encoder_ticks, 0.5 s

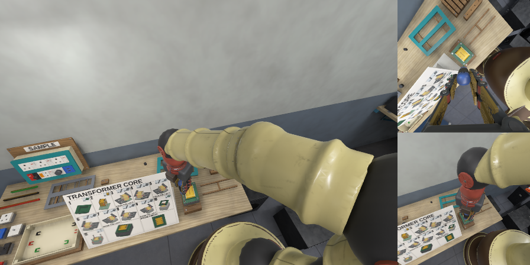R joints -31 -19 27 120 0 51 -106, 335 179 1049, 0 0 -100, -69 -73 0, 31. Torso joints 198. Base. Camera 50 176 1687, 64 -15 -75, -22 -97 0
1701,1837,2360,3416,2045,2626,842,31,198,0,0,2048

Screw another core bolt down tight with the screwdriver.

1706,1840,2367,3420,2045,2612,838,25,198,0,0,2048
